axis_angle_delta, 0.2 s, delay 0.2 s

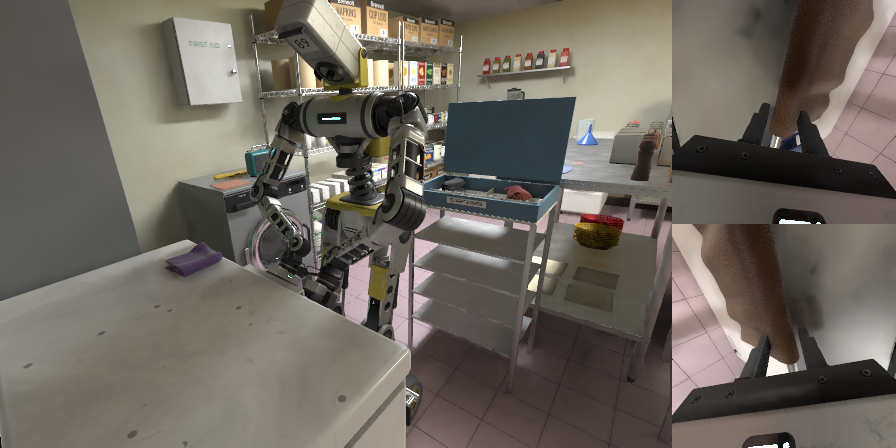R 389 -60 688, 70 -1 -71, 71 -1 70, 40. L 390 110 688, 70 -1 -71, -71 1 -70, 40. Base. Camera 880 715 1266, -68 -64 -34, -67 74 -6

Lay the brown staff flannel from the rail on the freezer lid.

right position: 0.0 0.0 0.0; gripper: 3.2
left gripper: 3.2
base: 0.0 0.0 0.0
